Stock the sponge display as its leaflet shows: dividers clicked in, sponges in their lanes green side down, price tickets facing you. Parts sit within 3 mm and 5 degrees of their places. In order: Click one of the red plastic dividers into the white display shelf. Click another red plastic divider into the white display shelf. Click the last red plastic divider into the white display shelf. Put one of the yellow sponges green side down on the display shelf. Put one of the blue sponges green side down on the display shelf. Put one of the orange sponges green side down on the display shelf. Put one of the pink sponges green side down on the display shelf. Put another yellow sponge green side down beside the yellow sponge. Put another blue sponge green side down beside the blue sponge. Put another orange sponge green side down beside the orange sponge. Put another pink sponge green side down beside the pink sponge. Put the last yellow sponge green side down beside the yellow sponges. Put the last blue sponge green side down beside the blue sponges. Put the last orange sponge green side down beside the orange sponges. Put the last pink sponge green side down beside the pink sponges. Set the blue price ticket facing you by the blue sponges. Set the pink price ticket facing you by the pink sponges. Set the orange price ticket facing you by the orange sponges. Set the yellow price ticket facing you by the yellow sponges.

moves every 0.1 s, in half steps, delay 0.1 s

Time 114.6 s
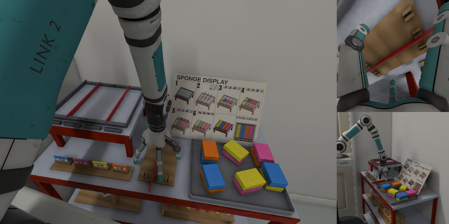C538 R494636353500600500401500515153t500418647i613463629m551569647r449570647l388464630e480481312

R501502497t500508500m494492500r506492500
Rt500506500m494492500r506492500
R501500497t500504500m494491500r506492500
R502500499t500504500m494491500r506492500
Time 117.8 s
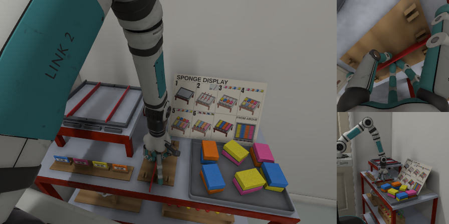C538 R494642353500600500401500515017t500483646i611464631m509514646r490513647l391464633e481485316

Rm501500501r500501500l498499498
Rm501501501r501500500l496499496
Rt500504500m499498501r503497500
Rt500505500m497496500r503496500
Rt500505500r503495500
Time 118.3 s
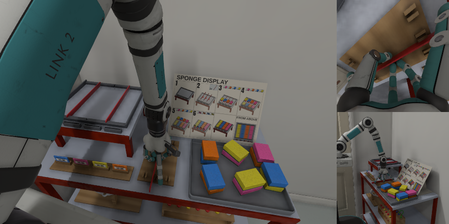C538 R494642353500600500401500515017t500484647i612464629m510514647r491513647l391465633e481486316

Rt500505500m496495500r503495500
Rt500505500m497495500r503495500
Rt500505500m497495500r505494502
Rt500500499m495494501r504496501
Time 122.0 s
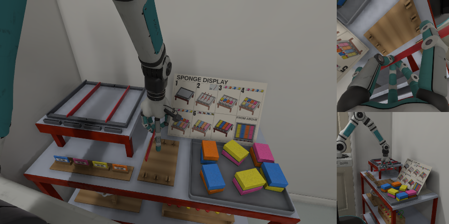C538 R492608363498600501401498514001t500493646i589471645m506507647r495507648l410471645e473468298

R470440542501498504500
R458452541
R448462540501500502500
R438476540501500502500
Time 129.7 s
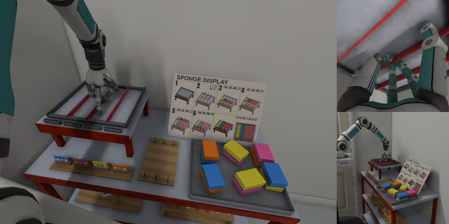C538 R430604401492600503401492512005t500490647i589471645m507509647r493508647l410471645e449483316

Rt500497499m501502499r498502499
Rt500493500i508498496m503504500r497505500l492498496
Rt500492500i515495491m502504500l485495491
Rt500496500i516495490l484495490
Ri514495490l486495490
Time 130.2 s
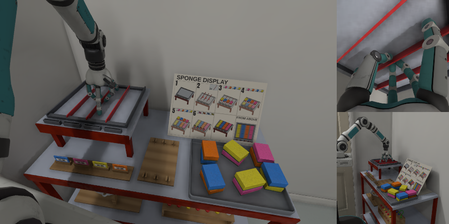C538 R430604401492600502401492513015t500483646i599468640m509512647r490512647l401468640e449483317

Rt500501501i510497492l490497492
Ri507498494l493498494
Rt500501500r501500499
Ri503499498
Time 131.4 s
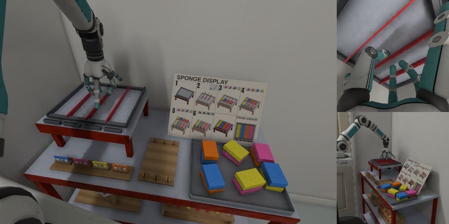C538 R434595400497600500401497516034t500474647i613463629m515520646r485520646l388464630e449480313

R583492466499516498500t500488500m507510500r493510500
R589498464500518500500t500489500m507510500r493510500
R589498464500518500500t500488500m507510500r493510500
R590496461499518498500t500491500m506508500r494508500
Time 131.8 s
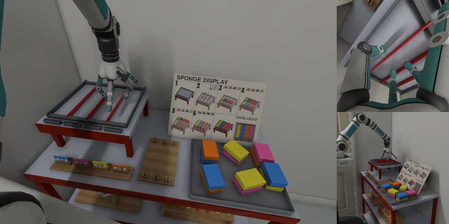C538 R452593393498600501404498528062t500460647i613463629m523532647r477532646l388464630e456474308

R590498461499518498500
R591498463499518498500
R591500463499518498500
R589504460499518498500
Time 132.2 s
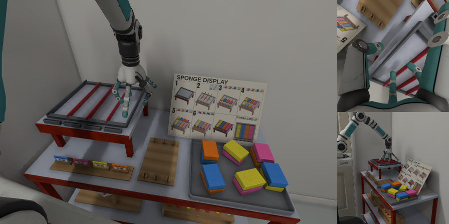C538 R471593385499600500409499541077t500453647i613463629m527538647r473538646l388464630e463470303

R587506458499518498500
R589508460502518499500
R587510458500520500500
R586512456499520498500
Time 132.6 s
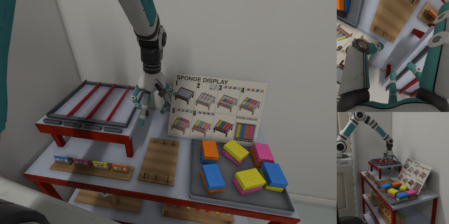C538 R492595376499600500416499555078t500453647i613463629m528538647r472538646l388464630e472468299

R585514455499520498500
R585516455499520498500
R584520453500520500500
R584520453502520499500
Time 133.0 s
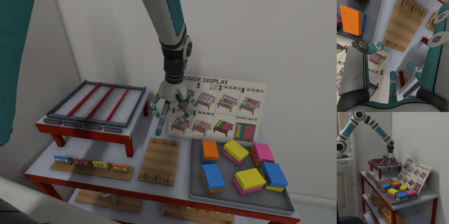C538 R508599368499600500424500565078t500453647i613463629m528538647r472538646l388464630e478469297

R581520452501520497500
R581520452499520498500
R580520454500520500500
R580520454500520500500
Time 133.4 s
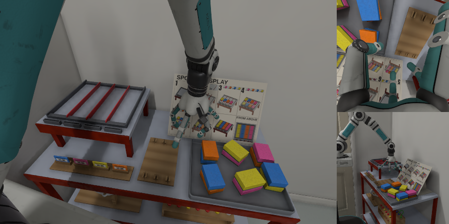C538 R526603358499600500435499576078t500453647i613463629m528538647r472538646l388464630e486470295

R580520454499520498500
R580520454499522498500
R580520454499522498500
R581520452501520497500
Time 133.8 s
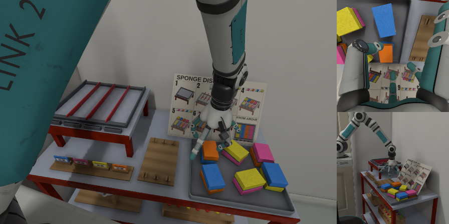C538 R543608348499600500448500585078t500453647i613463629m528538647r472538646l388464630e495473294

R581520452502520499500
R580520454500520500500
R577520453499520498500
R572520456499518498500
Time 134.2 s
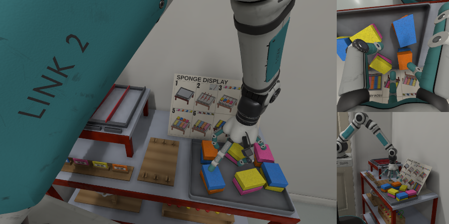C538 R561613338499600500461499592078t500453647i613463629m528538647r472538646l388464630e505478291

R565518461500516500500
R557522466500514500500
R550526471501514497500
R537534480501510497500
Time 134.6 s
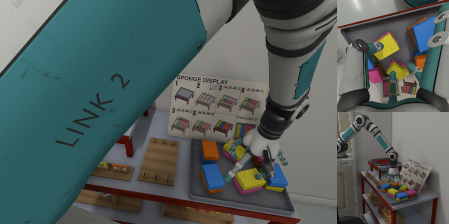C538 R576619330499600500473500596078t500453647i613463629m528538647r472538646l388464630e515485289

R523538487499506498500
R510538493
R502536496
R498530497
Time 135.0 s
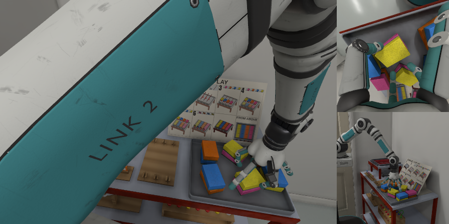C538 R580627328500600500476500597078t500453647i613463629m528538647r472538646l388464630e520491290

R497524499
R497516499
R497510499
R499504498
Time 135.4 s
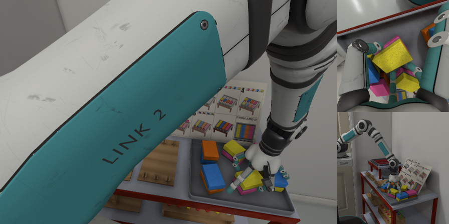C538 R579631328500600500476500597078t500453647i613463629m528538647r472538646l388464630e521493291

hold
hold
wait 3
R496498501
hold
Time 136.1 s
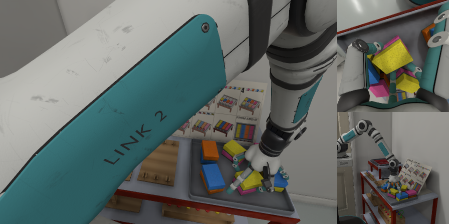C538 R579632328500600500476500597078t500453647i613463629m528538647r472538646l388464630e521494291

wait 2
Rt500504500m498497500r502497500
R498496501t500505500m497496500r503496500
Rt500505500
Rt500505500m497496500r503496500
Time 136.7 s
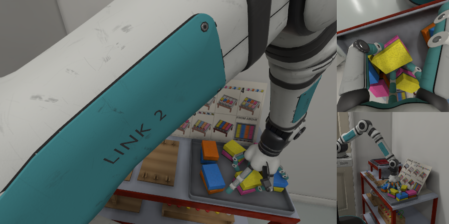C538 R579632329500600500476500597071t500457647i613463629m526536647r474536646l388464630e521494292

Rt500501500m500499500r500499500
Rt500505499i498501502m498497499r502497499l502500502
Rt500501500i500501500m499499500r500499500l499500499
Rl499500500
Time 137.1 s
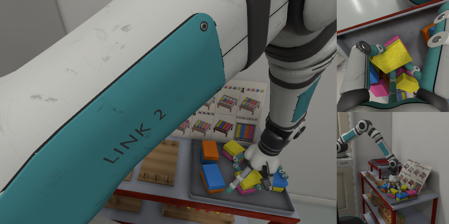C538 R579632329500600500476500597064t500460646i612464630m524533646r476533646l388464630e521494292

Rt500504499i498501502m498497499r502497499l502501502
Rt500506498i494501505m497495499r503496499l506502505
Rt500506498
Rt500506498i494501505m497495499r503496499l506502505
Ri494502505r503496499l506502505
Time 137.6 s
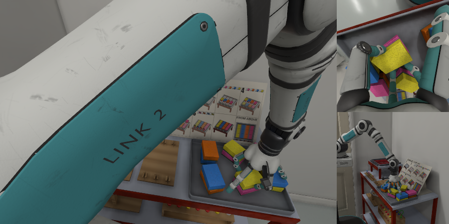C538 R579632329500600500476500597061t500462646i607465634m523532646r477532646l393466634e521494292

R499496498i494502505l506502504
R499492498t500505499i494502505m497496499r503496499l506502504
R497490499i495502503l506502504
R497486499i498501501l507502504
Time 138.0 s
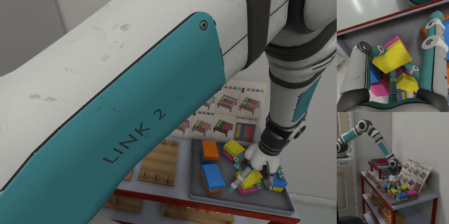C538 R579631329500600500476500597058t500464646i601467639m522531646r478531646l399468639e521493291

R499482498t500503500m498498500r501498500l507502504
R499478498t500501500i499500500m499499500r501499500l503501502
R498476497i499500500l498499499
R497476499t500499500i502499499m500500499r500499500l494498496
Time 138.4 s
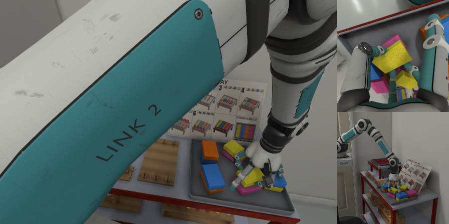C538 R579628329500600500476500597058t500464646i599468640m522530646r478530646l406470642e520491291

R497482499i505498497r499500500l492497495
R497488499t500501500i506498496r500499500l492497495
R499492498t500501500i505498496m500500501r501500500l493498495
Ri505499496r501500500l495498496
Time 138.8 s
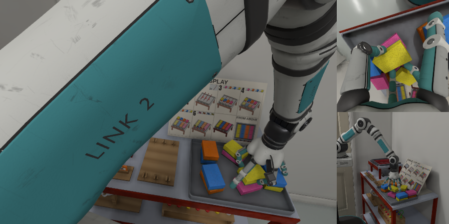C538 R579624329500600500476500597059t500463646i603466637m522531646r477530646l396466637e519489290

Ri504499496l496499497
Ri504499497l497499497
Rl498499498
R491494501i502499498
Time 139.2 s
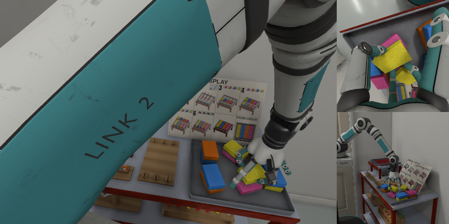C538 R579624329500600500476500597059t500463646i609465633m522531647r478531646l392465633e519489290

R482490502500496500500i501500499
R473484506500494500500l499500499
R463480510500492500500l499500499
R451476514500488500500
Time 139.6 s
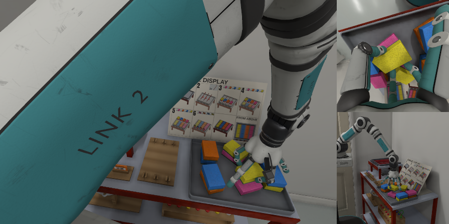C538 R575622330500600500473500596059t500463646i610464632m522531647r478531646l391464632e515486290

R442472515500486500500
R433466519501484502500
R427462520501484502500l499500500
R421460522500482500500
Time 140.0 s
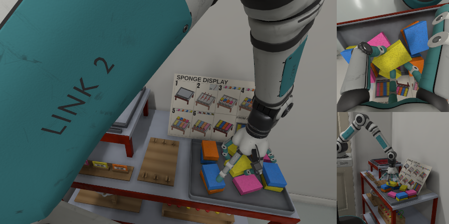C538 R562616334500600500463500593059t500463646i610464632m522531647r478531646l390464631e506478290

R416458523500480500500
R416458523501480502500
R418460522501480502500l500500499
R419460523500480500500
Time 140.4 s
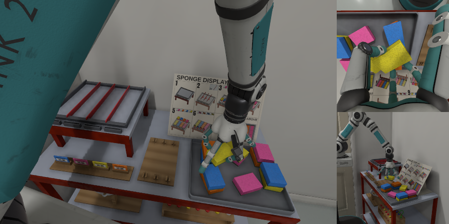C538 R547608339500600500451500587059t500463646i610464632m522531647r478531646l389464631e497471289

R419460526498482501500
R416460525499482503500
R416462525501480502500
R415466524501480502500
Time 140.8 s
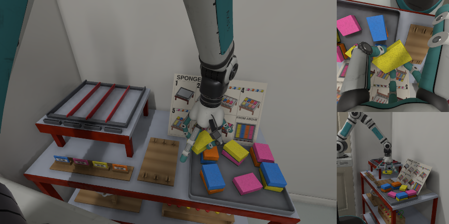C538 R527599345500600500438500578059t500463646i610464632m522531647r478531646l393465634e483464286

R415468524501482502500
R415472524501482502500
R415474524500482500500
R412480523498484501500
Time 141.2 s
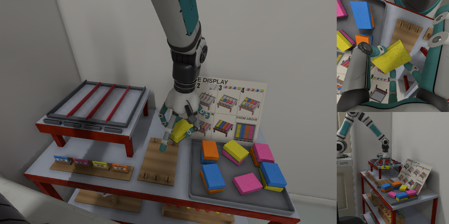C538 R510593350500600500429500570059t500463646i610464632m522531647r478531646l393465634e476461283

R410482524499484503500
R411486526501484502500
R413490525501484502500
R412496523501486502500
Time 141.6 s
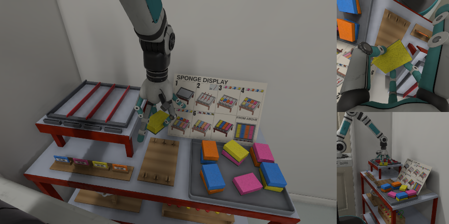C538 R489589356501600500420500560059t500463646i610464632m522531647r478531646l393465634e467460283

R410498524501486502500
R410498524501486502500
R412496523499486503500
R412496523499486503500
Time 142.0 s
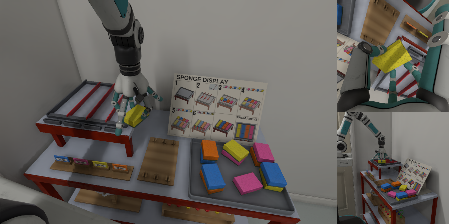C538 R469589362500600500414500551059t500463646i610464632m522531647r478531646l393465634e461460285

R413496525501484502500
R412496523501486502500
R412496523501486502500
R413496525501486502500
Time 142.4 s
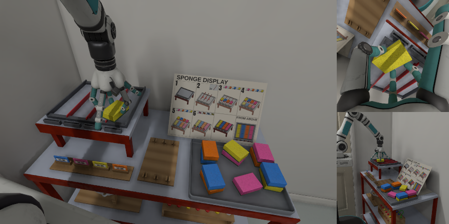C538 R450589368500600500409500541059t500463646i610464632m522531647r478531646l393465634e455462289

R413498525501486502500
R411498526501486502500
R411498526500486500500
R413498525500486500500
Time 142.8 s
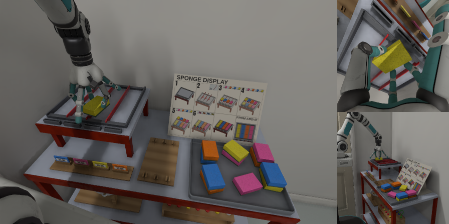C538 R430589374500600500405500531059t500463646i610464632m522531647r478531646l393465634e448465295

R416496523501486502500
R422496521501486502500
R429496519501488502500
R435498518501490502500
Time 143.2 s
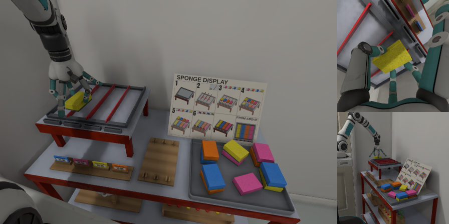C538 R414588378500600500403501523059t500463646i610464632m522531647r478531646l393465634e442469298

R441498516501490502500
R448504513499492503500
R457508512501492502500
R472518509
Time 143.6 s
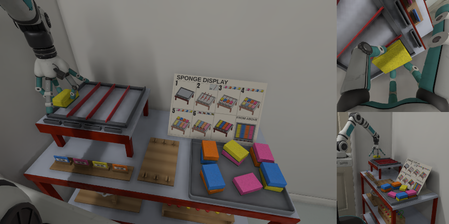C538 R401589382500600500401500516059t500463646i610464632m522531647r478531646l393465634e437473302

R485526503500498500500
R494528499
R499522498
R501514497
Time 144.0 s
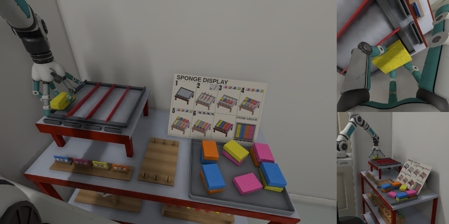C538 R397595384500600500401500513059t500463646i610464632m522531647r478531646l393465634e433477306

R502510496
hold
hold
hold
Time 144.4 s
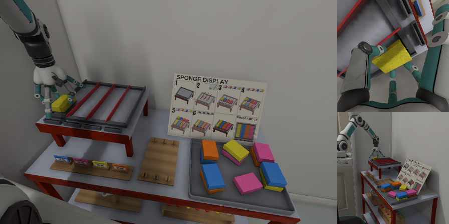C538 R397597384500600500401500513059t500463646i610464632m522531647r478531646l393465634e433478307

hold
hold
R503498498
R505498497
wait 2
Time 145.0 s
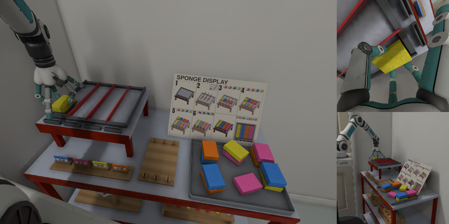C538 R397597384500600500401500513059t500463646i610464632m522531647r478531646l393465634e433478307

hold
R502498496
R504498495
R506500494
R504502495
R502504496
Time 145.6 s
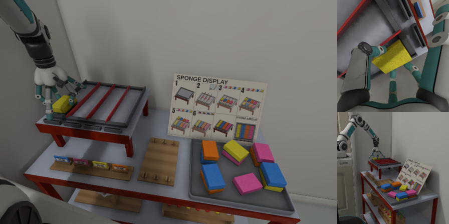C538 R398597383500600500401500513059t500463646i610464632m522531647r478531646l393465634e434477306

R502504496
R502506496
R502506499
R502504499
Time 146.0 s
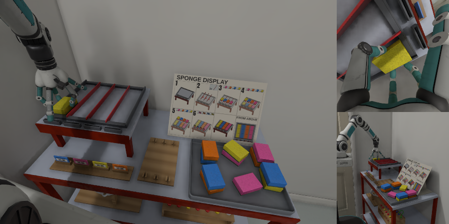C538 R398599383500600500401500513059t500463646i610464632m522531647r478531646l393465634e433478307

R501502497
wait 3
Rl498499498
Rl499500500
Rt500499500m500501500r500501500
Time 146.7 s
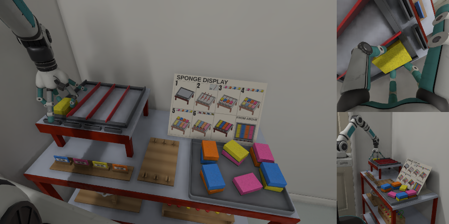C538 R398600383500600500401500513058t500463646i610464632m522531647r478531646l393465635e433478307

Rm501501500r499501500l499500499
Rt500498500m501502500r499502500l500500501
Rt500498500r498502500l499500500
Rt500495500m503504500r497504500
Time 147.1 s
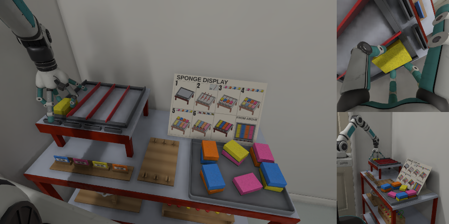C538 R398600383500600500401500513061t500462646i610464632m522532647r478532646l393465634e433478307

Rt500496500r498502500
Rl501500501
hold
hold
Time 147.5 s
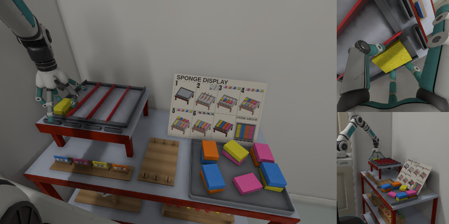C538 R398600383500600500401500513069t500457646i610464632m525535647r475534646l393466634e433478307

Rl500499500
Rl499500499
hold
hold
R501488497
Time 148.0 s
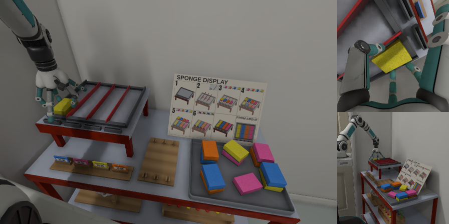C538 R398600383500600500401500513069t500457646i610464632m525535647r475534646l395466636e433478307

R503478498
R510468493i501500499l495498496
R522466490500498500500t500498500i502499498m501501500r499502500
R544474483t500496500i502499498m502503500r497504500l493497494
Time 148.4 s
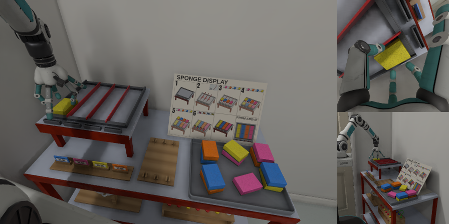C538 R399595383500600500401500513069t500457646i610464631m525535647r475534646l394466636e434476305

R564488474500498500500t500496500l496498496
R579494471500496500500l496499496
R587496468500494500500i501500499l497499497
R590498466
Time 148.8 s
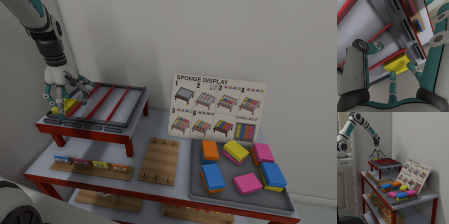C538 R415593377499600500400499510077t500453646i612464630m527538647r472538646l388464630e443469299

R592498465500496500500
R592498465499494498500
R592498465
R592498465499496498500
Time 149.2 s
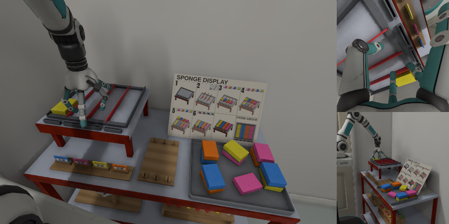C538 R435593370499600500400499507078t500453646i613464629m527538647r472538646l387463629e451464293

R591498463500496500500
R589498464502496499500
R589498464501496497500
R590498466499494498500
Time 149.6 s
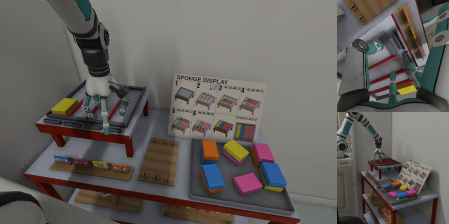C538 R454593363500600500400500504078t500453646i613464629m527538647r472538646l387463629e458461287

R590498466
R590500466500496500500
R589502464500496500500
R590506466501496497500
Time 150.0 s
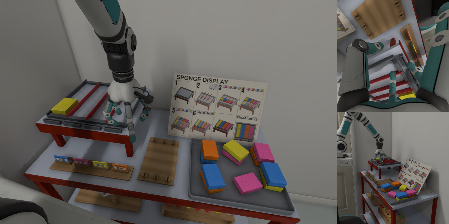C538 R473593356499600500400499500078t500453646i613464629m527538647r472538646l387463629e464459283

R590510466501496497500
R589514467499496498500
R589518467499496498500
R589522467499494498500
